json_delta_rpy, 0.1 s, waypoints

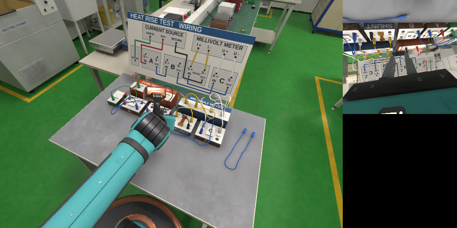R 462 -52 986, 77 7 -64, -10 100 -1, 26. Camera 67 -167 1484, 64 13 -76, 21 -98 2

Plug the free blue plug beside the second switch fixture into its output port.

{"arm": {"position": {"x": 12.4, "y": 18.1, "z": -24.9}, "rotation": {"roll": 0.4, "pitch": 1.0, "yaw": 18.0}}}
